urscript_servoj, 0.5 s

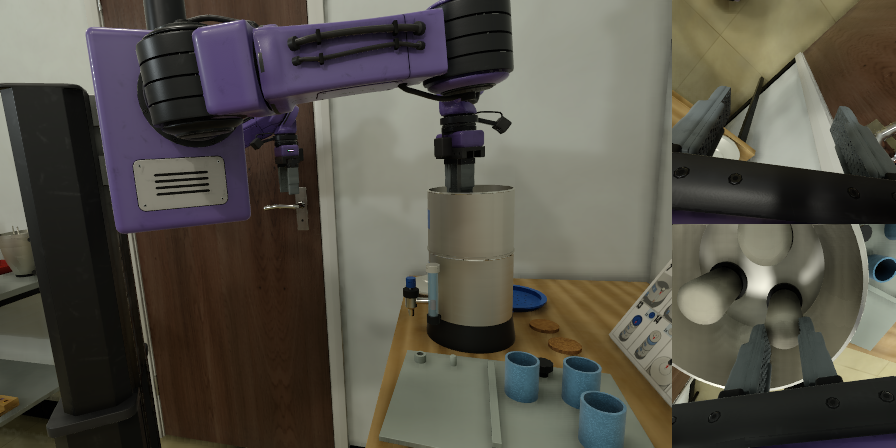R joints 95 26 88 83 58 111 27, 551 -80 309, 1 0 -100, -11 -99 0, 29. L joints 149 111 46 136 -36 -145 89, 325 385 313, 0 0 -100, 0 100 0, 94. Torso joints 847. Base. Camera 47 -699 398, 35 92 -17, 93 -37 -6
servoj([1.6619, 0.4463, 1.5436, 1.4424, 1.0132, 1.9365, 0.4762]) # right
rq_move(177) # right
servoj([2.5943, 1.9319, 0.8001, 2.3656, -0.6252, -2.5308, 1.5612]) # left
rq_move(0) # left
set_torso([0.847])
set_base([0.000, 0.000, 0.0000])

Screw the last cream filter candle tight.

servoj([1.6748, 0.4427, 1.5453, 1.4302, 1.0266, 1.9531, 0.4570]) # right
rq_move(155) # right
servoj([2.5932, 1.9339, 0.8012, 2.3667, -0.6252, -2.5320, 1.5613]) # left
